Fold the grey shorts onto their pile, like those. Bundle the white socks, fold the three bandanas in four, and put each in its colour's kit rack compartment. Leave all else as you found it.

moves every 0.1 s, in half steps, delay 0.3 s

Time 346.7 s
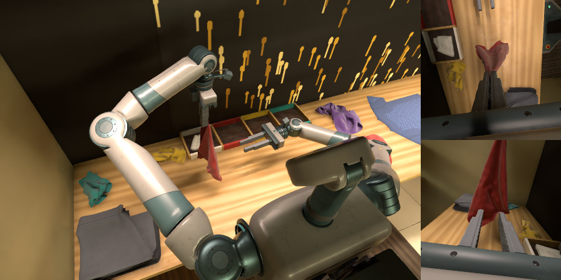C547 R531720444407508464464501593032e667711424 L490672430499600500537501407002e429630377

R495498496 L497498497
hold
hold
hold
hold
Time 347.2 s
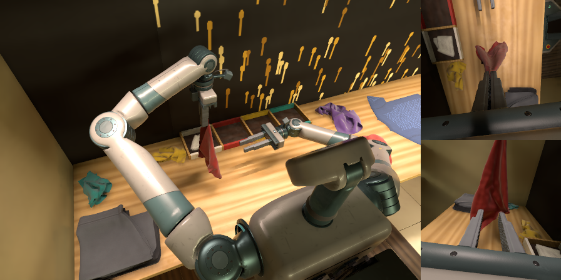C547 R531720444407508464464501593032e667711424 L490672430499600500537501407002e429630377

hold
hold
hold
hold
hold
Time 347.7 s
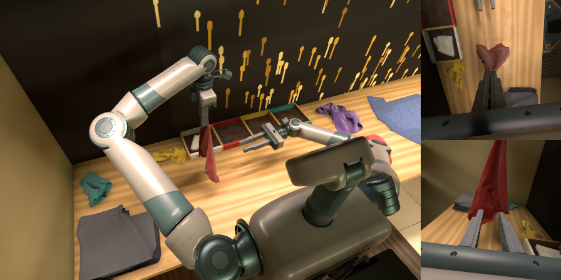C547 R530720443407508464464501593032e666711425 L490672430499600500537501407002e429630377

hold
hold
hold
hold
hold
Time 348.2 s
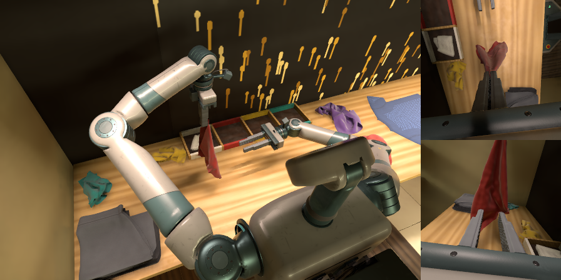C547 R530720443407508464464501593032e666711425 L490672430499600500537501407002e429630377

hold
hold
hold
hold
hold
